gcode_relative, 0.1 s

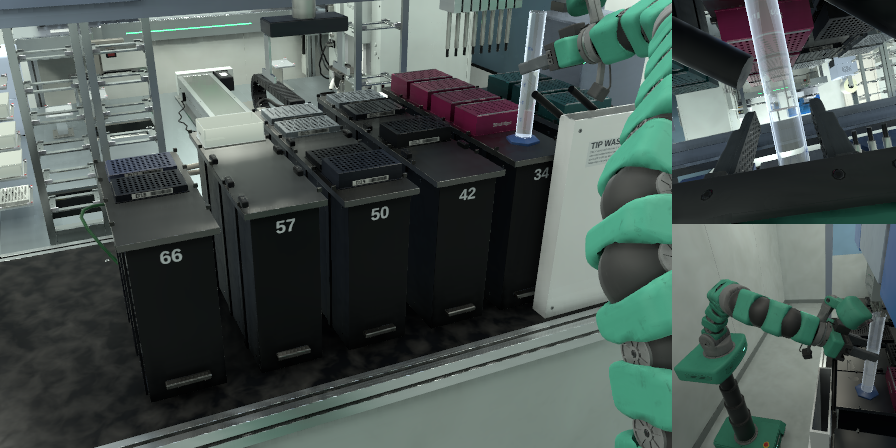R 766 -353 1391, 88 18 -45, -20 98 0, 50. Camera -265 480 1697, 83 -34 -45, -38 -92 -1

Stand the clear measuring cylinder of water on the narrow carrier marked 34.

G91 G1 X-15.4 Y-2.5 Z2.0 A0.1 B0.0 C-0.1 S89.8
